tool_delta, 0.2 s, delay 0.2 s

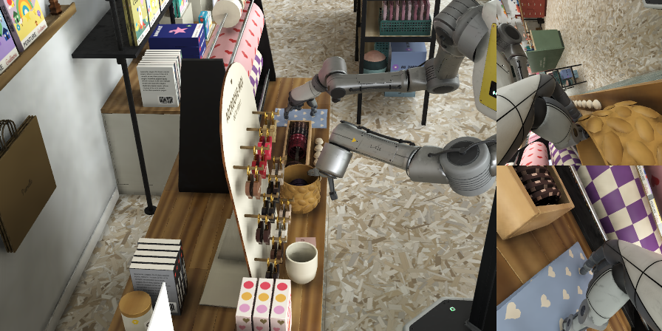R 120 1126 1947, -4 93 38, -100 -1 -8, 52, tips 11 4 134, 15 97 135, 7 47 80, -11 44 71. L 132 1047 1483, -58 58 57, -77 -17 -62, 0, tips 17 -39 134, 18 -55 135, 7 -49 68, -12 -47 60. Camera 1140, -3 56 82, 100 6 0

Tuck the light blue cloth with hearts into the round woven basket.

R500500505500500500483t501506499i501494500m500500499r500500500 L500500501500500500501t500487496i501509497m500500500r500500500
